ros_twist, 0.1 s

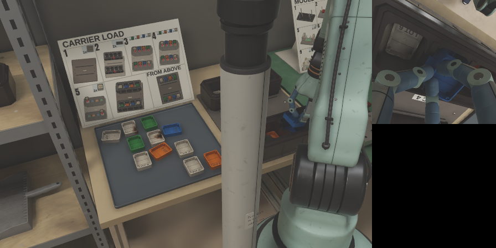R 296 -227 92, 0 14 -99, 2 99 14, 8, tips 0 -9 145, 13 4 146, -13 4 147. Base. Camera -282 371 744, 70 -26 -67, -37 -93 -2

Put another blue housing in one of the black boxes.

twist: {linear: {x: 0.005, y: -0.010, z: -0.060}, angular: {x: 0.00, y: 0.00, z: 0.00}}
gripper: {position: 0.000}
thumb: {thumb_x: 0.000, thumb_y: 0.000, thumb_z: 0.000}
index: {index_x: 0.000, index_y: 0.000, index_z: 0.000}
middle: {middle_x: 0.000, middle_y: 0.000, middle_z: 0.000}
cmd_vel: {linear: {x: 0.000, y: 0.000}, angular: {z: 0.00}}
